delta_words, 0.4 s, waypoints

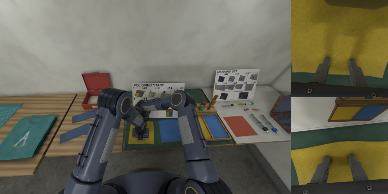R -30 799 488, 0 100 0, 100 0 -1, 37. L -32 799 359, 0 100 0, 100 0 -2, 36. Base. Camera 813, 0 71 71, 100 0 0

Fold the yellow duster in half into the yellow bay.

R left 1 down 3 tipaway 0 close 17 L down 2 tipaway 0 close 20 B500501500
